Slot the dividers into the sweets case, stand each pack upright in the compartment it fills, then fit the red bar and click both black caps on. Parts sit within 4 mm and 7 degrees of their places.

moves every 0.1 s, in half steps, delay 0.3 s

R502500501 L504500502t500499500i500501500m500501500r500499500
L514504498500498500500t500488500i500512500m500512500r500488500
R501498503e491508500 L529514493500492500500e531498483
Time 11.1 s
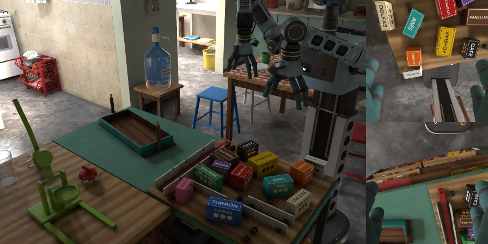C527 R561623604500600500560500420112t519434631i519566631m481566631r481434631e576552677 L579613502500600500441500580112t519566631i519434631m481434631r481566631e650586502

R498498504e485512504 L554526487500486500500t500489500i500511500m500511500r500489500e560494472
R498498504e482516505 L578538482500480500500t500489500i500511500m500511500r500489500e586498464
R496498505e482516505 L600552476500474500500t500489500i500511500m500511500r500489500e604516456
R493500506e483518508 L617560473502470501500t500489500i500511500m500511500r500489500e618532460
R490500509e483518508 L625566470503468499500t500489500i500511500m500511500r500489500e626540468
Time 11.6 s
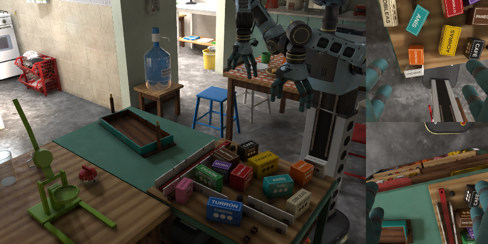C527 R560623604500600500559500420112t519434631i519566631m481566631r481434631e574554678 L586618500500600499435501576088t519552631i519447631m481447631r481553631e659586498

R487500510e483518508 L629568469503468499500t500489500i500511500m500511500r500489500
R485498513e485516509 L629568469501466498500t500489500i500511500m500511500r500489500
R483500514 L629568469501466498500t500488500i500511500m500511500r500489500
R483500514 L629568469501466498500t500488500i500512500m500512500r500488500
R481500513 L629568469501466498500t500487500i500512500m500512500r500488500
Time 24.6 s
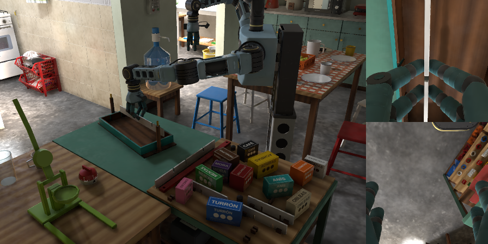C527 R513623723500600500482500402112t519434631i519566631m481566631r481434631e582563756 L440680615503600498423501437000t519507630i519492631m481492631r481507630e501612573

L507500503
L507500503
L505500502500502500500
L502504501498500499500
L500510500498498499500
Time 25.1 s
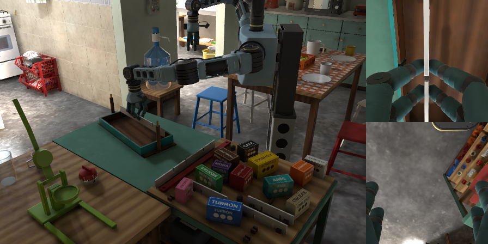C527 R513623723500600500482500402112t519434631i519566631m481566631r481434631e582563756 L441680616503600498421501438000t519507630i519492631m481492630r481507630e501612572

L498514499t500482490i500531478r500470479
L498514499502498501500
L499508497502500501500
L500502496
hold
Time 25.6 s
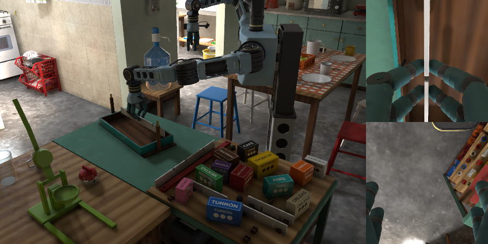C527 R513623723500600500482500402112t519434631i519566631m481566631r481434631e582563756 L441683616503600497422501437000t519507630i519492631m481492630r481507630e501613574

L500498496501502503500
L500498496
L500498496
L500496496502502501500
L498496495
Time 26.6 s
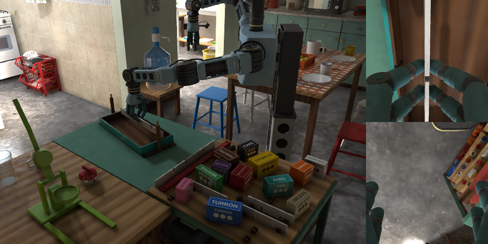C527 R513623723500600500482500402112t519434631i519566631m481566631r481434631e582563756 L440683616503600499421502439000t519507630i519492631m481492630r481507630e501613573

L505502498
hold
hold
L504508500499500502500
L503516499498500505500
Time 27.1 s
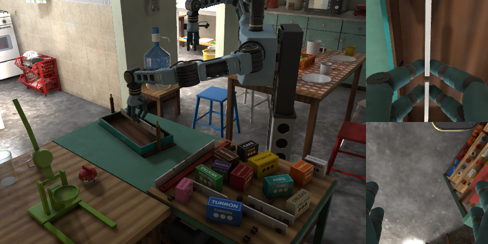C527 R512623723500600500482500402112t519434631i519566631m481566631r481434631e582563756 L440684616501600501422501438000t519507630i519493630m481492630r481507630e501614571

L503522499
L503522499
L503520499499500502500
L503520499
L503514499
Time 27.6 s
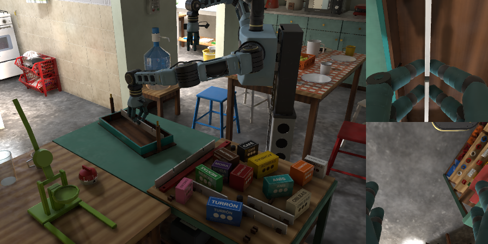C527 R513623723500600500482500402112t519434631i519566631m481566631r481434631e582563756 L440688616499600499422499438000t519507630i519493630m481492630r481507630e501615571

hold
hold
hold
Lt500486493i500524485m500524486r500476485
L501500498t500495498i500509496m500508496r500491496
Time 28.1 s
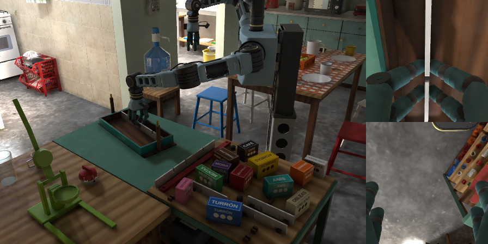C527 R513623723500600500482500402112t519434631i519566631m481566631r481434631e582563756 L441690616498600499422498438000t519507630i519493630m481492630r481507630e501616572

Lt500501500i500499500m500499500r500501500
L501496498t500503500i500497500m500497500r500503500
L503480497t500505500i500495500m500495500r500505500
L504458495t500509500i500492500m500492500r500509500
L513436486500506500500
L524426471500514500500t500504500r500505500
L544426445500526500500m500498500
L561432420501538498500
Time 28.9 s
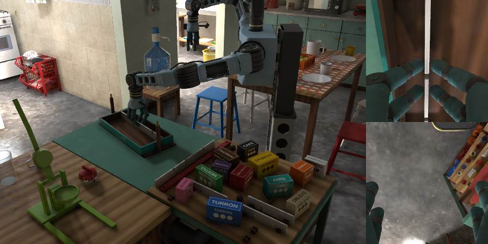C527 R512623723500600500482500402112t519434631i519566631m481566631r481434631e582563756 L441686615498600499421498438013t519515631i519486631m481486631r481514631e502613569

L577436400501548498500
L584438388499554497500
L590436385499556497500
L590436385500556496500
L589438386500556496500
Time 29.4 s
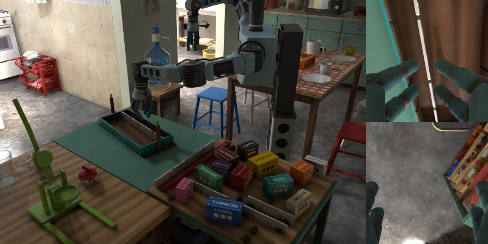C527 R513623723500600500482500402112t519434631i519566631m481566631r481434631e582563756 L452670601497600500409497460019t519517631i519482631m481482631r481517631e512606546

L589446388500556496500
L585470391497554497500
L583496395497552497500
L583526395497552497500
L585548391500554496500
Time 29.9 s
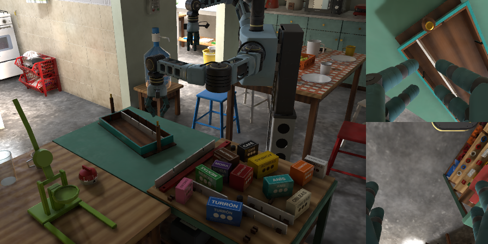C527 R513623723500600500482500402112t519434631i519566631m481566631r481434631e582563756 L471657576497600501400497501019t519517631i519482631m481482631r481517631e535604526

L589560388500554496500
Re498498499 L585560391499554497500e619508482
L578554403498548499500e604506491
L567546418498542499500e586504498
L552536437498532499500e565504502
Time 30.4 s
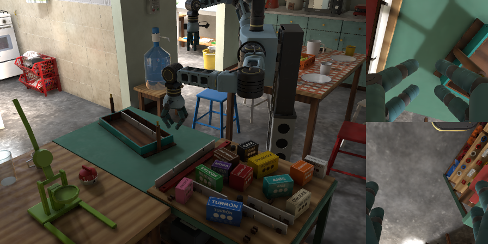C527 R513623722500600500482500402112t519434631i519566631m481566631r481434631e581563756 L491667550499600501410499544019t519517631i519482631m481482631r481517631e562606518

L538524453498522499500e542502503
L522514475498512499500
L511506490498506499500
L505500498
hold
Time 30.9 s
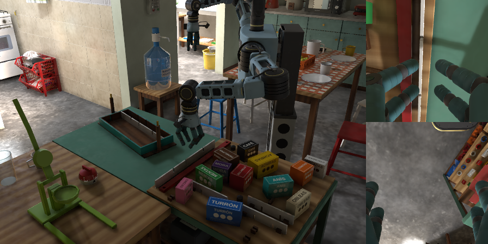C527 R513623722500600500482500402112t519434631i519566631m481566631r481434631e581562756 L502674537499600501422499563019t519517631i519482631m481482631r481517631e576606518

hold
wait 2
L501500503
hold
hold
L502498501
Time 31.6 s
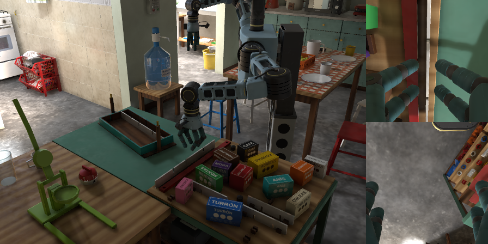C527 R513623722500600500482500402112t519434631i519566631m481566631r481434631e581562756 L503675536500600500423500564019t519517631i519482631m481482631r481517631e576606518

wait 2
L502518501t500499500i500503499m500503499r500497499
L500538500t500495499i500508498m500508498r500492498
L501556498t500499500i500502500m500502500r500498500
L501562498t500496499i500506498m500506498r500494498
L502556501t500502501i500496501m500497501r500504501
L502542501
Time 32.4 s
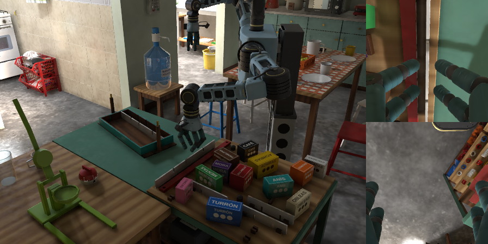C527 R513623722500600500482500402112t519434631i519566631m481566631r481434631e581562756 L502679536500600500424500564012t519515630i519486630m481486630r481514630e574606518

L502524501
Li500498501r500502501
hold
hold
Lt500495500i500504500m500504500r500495500
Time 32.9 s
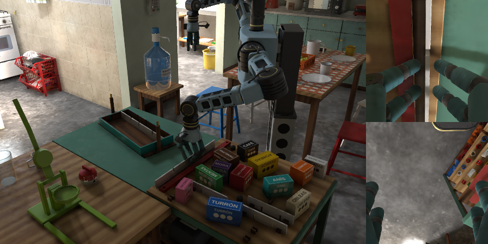C527 R512623722500600500482500402112t519434631i519566631m481566631r481434631e581562756 L502689536500600500423500564016t519516631i519484631m481484631r481516631e571606518

Li500505500
Lt500495500i500505500r500495500
Lt500495500i500505500m500504500r500495500
Lt500495500i500505500m500504500r500495500
Lt500495500i500505500m500504500r500495500
Lt500499500i500501500m500502500r500495500
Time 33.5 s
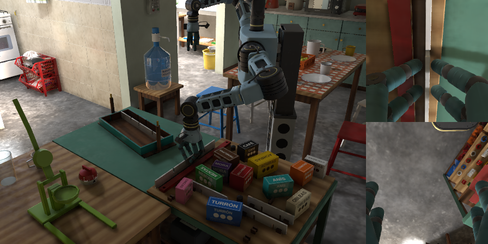C527 R513623722500600500482500402112t519434631i519566631m481566631r481434631e581562756 L502689536500600500423500564007t519511631i519488631m481488631r481512631e571606518

Lt500495497i500507497m500506497r500494497
Lt500487493i500519490m500518491r500483490
Lt500480489i500530482m500529483r500473482
Lt500479488i500532479m500530480r500471480
hold
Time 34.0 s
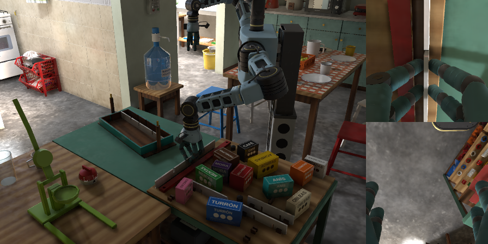C527 R513623722500600500482500402112t519434631i519566631m481566631r481434631e581562756 L502689536500600500423500564001t519508631i519490631m481490631r481508631e571606518

L504496502m500529481
L502478501
L501454503500502500500
L487432514500512500500
L471420531500524500500e485506500
L446414553500542500500
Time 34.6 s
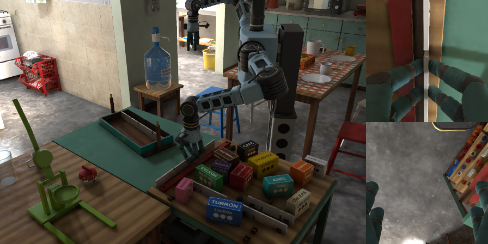C527 R512623722500600500482500402112t519434631i519566631m481566631r481434631e581562756 L502687536500600500424500564000t519506630i519492631m481492630r481506630e572606518

L428412569500554500500
L418412577500564500500
L414412582500566500500
L413412584500568500500
L415416585500568500500
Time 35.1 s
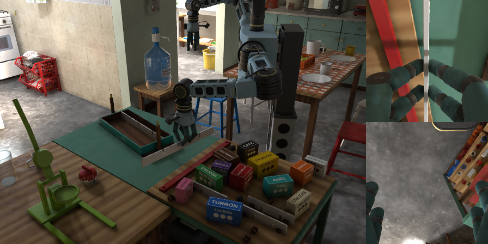C527 R513623722500600500482500402112t519434631i519566631m481566631r481434631e581562756 L492669545500600500443500582000t519506630i519492631m481492630r481506630e561606518

L414432587500570500500
L411454588499570502500
L409474589501572503500e396480563
L406486590501572503500
L406490590501572503500
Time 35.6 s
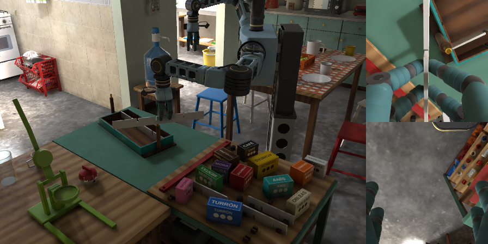C527 R513623722500600500482500402112t519434631i519566631m481566631r481434631e581562756 L472652563501600500492500600000t519506630i519492631m481492630r481506630e535603526

L406494590501572503500
L412496586500570504500
L418498577500564504500
L432506566500554504500t500481489i500531479r500472481
L444522552500544504500
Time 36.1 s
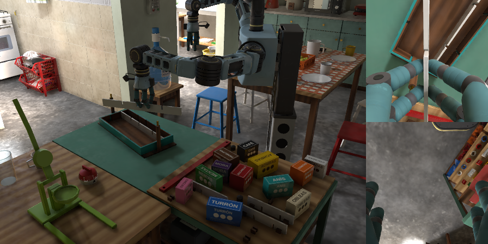C527 R512623723500600500482500402112t519434631i519566631m481566631r481434631e582562756 L451649583501600500546499589000t519506630i519492631m481492630r481506630e513600545

L461550535498530504500
L473576521498520504500
L484594511499512502500
L490596507501508503500
L494582504501506503500
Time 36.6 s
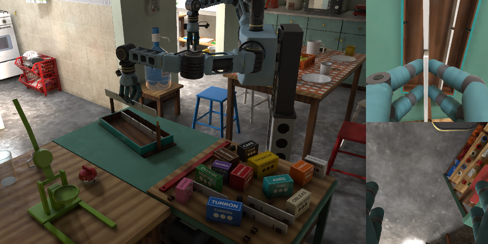C527 R513623723500600500482500402112t519434631i519566631m481566631r481434631e582562756 L436656596501600500576500566000t519506630i519492631m481492630r481506630e504602560

L496562500
L500536500
hold
hold
hold
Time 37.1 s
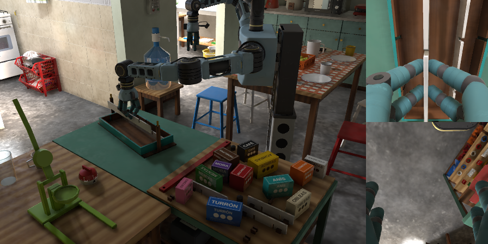C527 R512623723500600500482500402112t519434631i519566631m481566631r481434631e582562756 L434672598500600500579500562000t519506630i519492631m481492630r481506630e503609564

hold
hold
L502498496
hold
hold
hold
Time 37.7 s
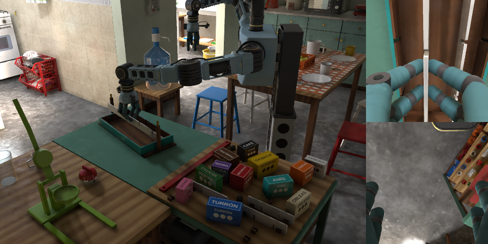C527 R512623723500600500482500402112t519434631i519566631m481566631r481434631e582562756 L434673597500600500579500562000t519506630i519492631m481492630r481506630e503609563

L506512496500502504500
L507524494502504510500
L507532494
L504530495
L503526497501502503500
L503518499
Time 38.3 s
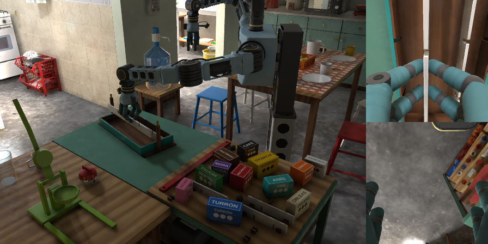C527 R513623723500600500482500402112t519434631i519566631m481566631r481434631e582562756 L435676597496600501579503561000t519506630i519492631m481492630r481506630e504611560

L504510500501500503500
Lt500482490i500532478
L506502501500498500500
L506502501500498500500
L505500502500496500500
